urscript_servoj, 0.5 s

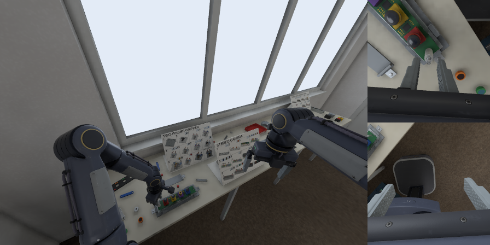R joints -13 8 5 91 -20 88 20, 399 -197 429, 0 0 -100, 0 -100 0, 110. L joints 19 34 13 128 -61 31 -48, 344 236 100, 0 0 -100, -99 11 0, 27. Torso joints 596. Base. Camera 59 21 830, 81 20 -55, 24 -97 0
servoj([-0.2354, 0.1398, 0.0857, 1.5917, -0.3437, 1.5289, 0.3561]) # right
rq_move(0) # right
servoj([0.3376, 0.5848, 0.2303, 2.2308, -1.0677, 0.5483, -0.8377]) # left
rq_move(193) # left
set_torso([0.596])
set_base([0.000, 0.000, 0.0000])

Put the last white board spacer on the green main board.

servoj([-0.2353, 0.1409, 0.0856, 1.5906, -0.3439, 1.5287, 0.3559]) # right
servoj([0.3211, 0.6824, 0.3469, 1.8810, -0.8481, 0.7972, -1.0576]) # left
